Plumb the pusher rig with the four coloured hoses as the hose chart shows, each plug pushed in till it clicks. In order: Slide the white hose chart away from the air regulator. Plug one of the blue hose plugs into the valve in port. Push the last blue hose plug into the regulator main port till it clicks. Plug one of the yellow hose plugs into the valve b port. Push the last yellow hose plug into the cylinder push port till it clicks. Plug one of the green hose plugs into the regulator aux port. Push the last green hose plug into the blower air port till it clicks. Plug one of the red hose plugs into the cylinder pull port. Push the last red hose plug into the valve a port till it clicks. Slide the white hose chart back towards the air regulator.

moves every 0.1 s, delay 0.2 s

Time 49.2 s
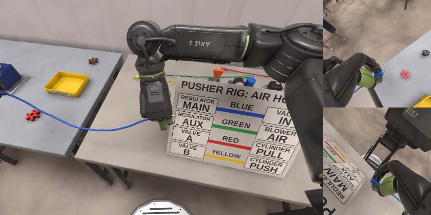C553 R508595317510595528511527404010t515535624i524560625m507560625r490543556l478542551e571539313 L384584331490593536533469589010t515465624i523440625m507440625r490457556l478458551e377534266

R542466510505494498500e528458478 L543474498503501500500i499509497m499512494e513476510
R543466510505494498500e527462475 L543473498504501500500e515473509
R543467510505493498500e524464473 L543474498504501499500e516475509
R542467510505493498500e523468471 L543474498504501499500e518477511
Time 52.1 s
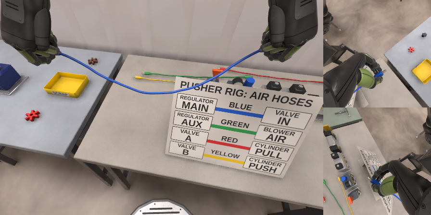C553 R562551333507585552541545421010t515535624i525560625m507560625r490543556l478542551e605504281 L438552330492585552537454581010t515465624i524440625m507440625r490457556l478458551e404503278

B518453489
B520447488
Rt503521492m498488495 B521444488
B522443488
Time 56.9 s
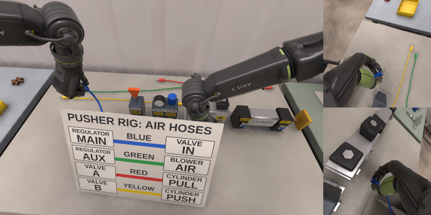C553 R531636320469595503594531489009t517535624i524560626m506559625r490543556l478542551e582541310 L439592340513585551566454560010t515465624i524440625m505440624r490457556l478458551e396520286

hold
hold
L500499498
hold
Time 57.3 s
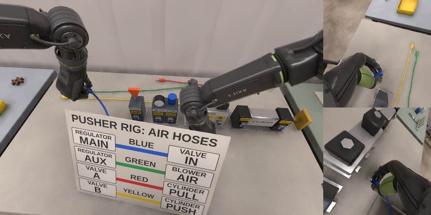C553 R531638320469595503595531492010t516535624i524560626m506559625r490543556l478542551e582541310 L440593340513585551566455560010t515465624i524440625m505440624r490457556l478458551e397520287

R501499499
R502499499 L501498500
R502499500
Rt500528488
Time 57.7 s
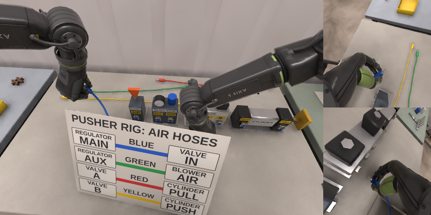C553 R531638320469595503595531491010t516535624i524560626m506559625r490543556l478542551e582541310 L440593340513585551566455560010t515465624i524440625m505440624r490457556l478458551e397520287

R501499499
hold
hold
hold
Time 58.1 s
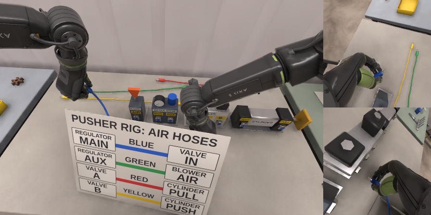C553 R532638320469595503595531491009t516535624i524560626m506559625r490543556l478542551e582541310 L440593340513585551566455560010t515465624i524440625m505440624r490457556l478458551e397520287

hold
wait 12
Lt502473489i498513495
hold
hold
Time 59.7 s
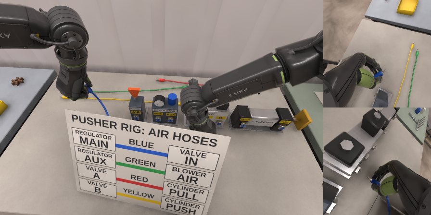C553 R532638320469595503595531491009t516535624i524560626m506559625r490543556l478542551e582541310 L440593340513585551566455560010t514465624i524440625m505440624r490457556l478458551e397520287

hold
Rt500527488m499488494
hold
hold
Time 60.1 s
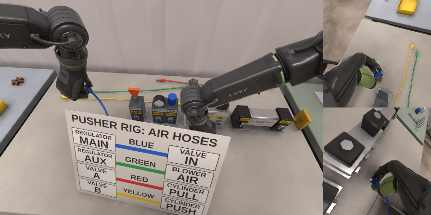C553 R532638320469595503595531491009t516535624i524560626m506559625r490543556l478542551e582541310 L440593340513585551566455560010t514465624i524440625m505440624r490457556l478458551e397520287

hold
hold
hold
hold
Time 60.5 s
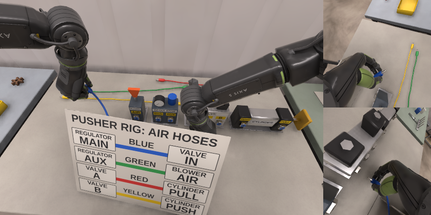C553 R532638320469595503595531491009t515535624i524560626m506559625r490543556l478542551e582541310 L440593340513585551566455560010t514465624i524440625m505440624r490457556l478458551e397520287

hold
hold
hold
hold
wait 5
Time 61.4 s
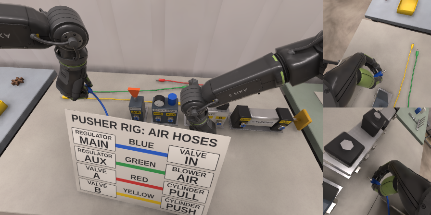C553 R532638320469595503595531491009t515535624i524560626m506560625r490543556l478542551e582541310 L440593340513585551566455560010t514465624i524440625m505440624r490457556l478458551e397520287

hold
hold
hold
hold
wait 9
